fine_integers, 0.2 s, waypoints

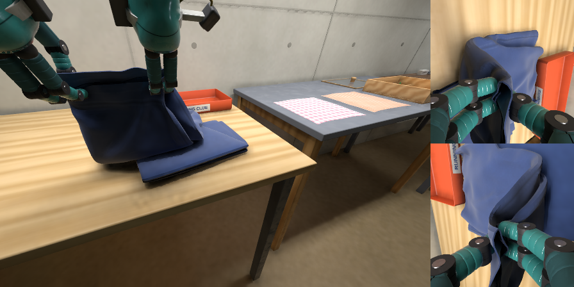R 520 -39 202, 59 7 -81, -80 -8 -59, 0, tips 0 -8 146, 12 5 146, -12 6 148. L 523 95 205, 59 -6 -80, 80 -8 60, 0, tips 0 4 146, 12 -12 146, -12 -10 148. Base. Head -20 32. Camera 192 -30 264, 80 -29 -53, -34 -94 0
51989,-3919,20154,-19375,17496,-5659,0,0,-803,14563,1152,454,14638,-1152,555,14781,52327,9486,20476,19360,17441,5756,0,0,449,14551,1151,-1246,14566,-1152,-966,14778,0,0,0,-3485,5593

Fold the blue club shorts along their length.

49615,-3923,17530,-19639,17734,-5361,0,0,2413,12490,1151,-1933,13231,-1151,-2184,13191,49914,9397,17849,19673,17711,5434,0,0,-1045,13758,1152,-419,14246,-1151,552,14078,3,-3,0,-3488,5593
